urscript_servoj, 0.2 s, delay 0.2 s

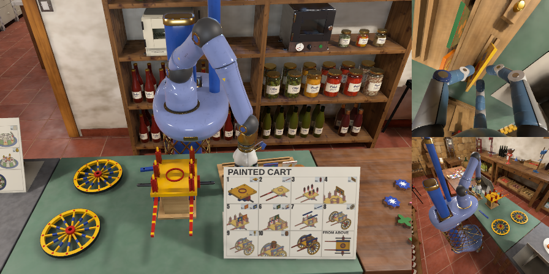R joints -24 43 14 115 -23 25 50, 392 241 68, 0 0 -100, 99 10 0, 26, tips 0 -21 146, 18 11 146, -18 10 146. Torso joints 596. Base. Camera 1284 89 937, -80 1 -60, 3 100 -2
servoj([-0.4263, 0.7457, 0.2419, 2.0101, -0.3987, 0.4350, 0.8704])
rq_move(209)
set_thumb([0.000, -0.021, 0.146])
set_index([0.018, 0.011, 0.146])
set_middle([-0.018, 0.010, 0.146])
set_torso([0.596])
set_base([0.000, 0.000, 0.0000])

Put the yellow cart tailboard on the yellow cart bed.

servoj([-0.4329, 0.7624, 0.2305, 2.0093, -0.4051, 0.4167, 0.8751])
set_middle([-0.018, 0.009, 0.147])
